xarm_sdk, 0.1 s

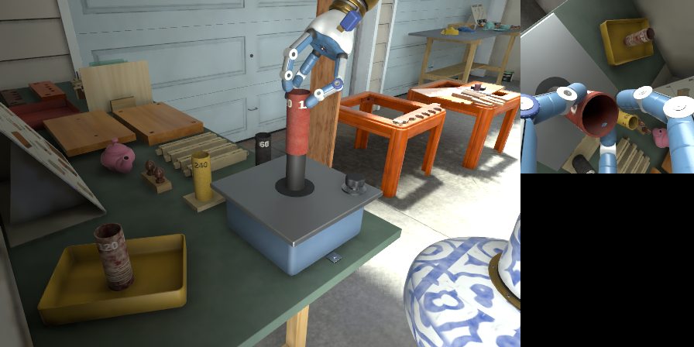R 476 113 196, 6 64 -77, 91 28 30, 38, tips 0 -31 146, 17 10 143, -26 16 146. Camera 39 538 357, 69 -55 -47, -62 -78 0
arm.set_servo_cartesian([476.4, 112.6, 195.6, 158.3, -34.6, 120.0])
arm.set_gripper_position(226)
arm.move_thumb(0.0, -31.1, 146.4)
arm.move_index(16.7, 9.7, 142.7)
arm.move_middle(-25.7, 16.1, 146.4)

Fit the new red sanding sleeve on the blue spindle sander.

arm.set_servo_cartesian([476.5, 112.1, 161.1, 158.5, -34.4, 119.8])
arm.set_gripper_position(141)
arm.move_thumb(0.0, -22.9, 143.8)
arm.move_index(17.2, 10.1, 142.8)
arm.move_middle(-19.8, 5.9, 143.2)
